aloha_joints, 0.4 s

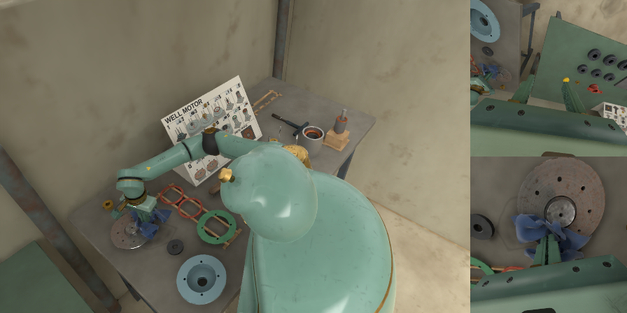R joints 80 36 -80 84 -138 105 -68, 553 -214 36, -1 1 -100, 99 -16 -1, 2. L joints 119 67 -80 132 137 -110 78, 407 239 303, 31 -15 -94, 42 91 0, 55. Torso joints 278. Base. Camera 119 330 952, 14 -70 -70, -98 -18 -1
[2.081, 1.170, -1.388, 2.306, 2.389, -1.915, 1.357, 0.50, 1.393, 0.635, -1.388, 1.460, -2.412, 1.827, -1.182, 0.02, 0.278, 0.000, 0.000, 0.000]

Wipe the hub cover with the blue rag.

[2.081, 1.169, -1.388, 2.304, 2.389, -1.916, 1.356, 0.50, 1.416, 0.597, -1.395, 1.309, -2.390, 1.801, -1.275, 0.00, 0.278, 0.000, 0.000, 0.000]
